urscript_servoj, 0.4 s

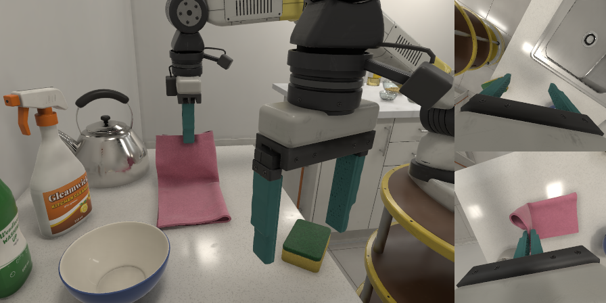R joints 0 50 7 47 -20 84 5, 761 -185 1047, 0 -9 -100, -2 100 -9, 6. L joints 12 31 15 78 -17 73 -65, 656 221 1074, 0 0 -100, 94 34 -1, 95. Camera 791 474 1278, -17 -91 -38, -98 17 3
servoj([0.0071, 0.8802, 0.1246, 0.8259, -0.3499, 1.4607, 0.0920]) # right
rq_move(241) # right
servoj([0.2145, 0.5367, 0.2590, 1.3563, -0.3007, 1.2783, -1.1264]) # left
rq_move(34) # left

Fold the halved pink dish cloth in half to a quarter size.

servoj([-0.2168, 0.9517, 0.0169, 0.8431, -0.4996, 1.4704, 0.2826]) # right
rq_move(239) # right
